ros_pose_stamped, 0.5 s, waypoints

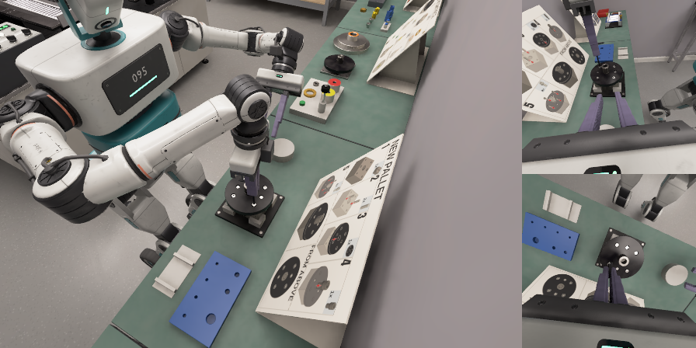R 512 -84 152, 0 0 -100, -24 97 0, 4. L 452 110 147, 12 -78 -62, -99 -16 0, 30. Base. Camera 710 -409 695, -29 54 -79, 89 46 -1
right_pose: {position: {x: 0.5117, y: -0.0839, z: 0.1522}, orientation: {x: 0.119, y: -0.993, z: -0.001, w: 0.000}}
right_gripper: {position: 0.0044}
left_pose: {position: {x: 0.4518, y: 0.1098, z: 0.1472}, orientation: {x: 0.684, y: -0.584, z: 0.331, w: 0.285}}
left_gripper: {position: 0.0296}
base: {forward: 0.0000, left: 0.0000, turn_left: 0.000}

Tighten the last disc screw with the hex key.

right_pose: {position: {x: 0.5116, y: -0.0840, z: 0.1432}, orientation: {x: 0.257, y: -0.966, z: -0.001, w: 0.000}}
right_gripper: {position: 0.0000}
left_pose: {position: {x: 0.4520, y: 0.1096, z: 0.1471}, orientation: {x: 0.684, y: -0.584, z: 0.331, w: 0.285}}
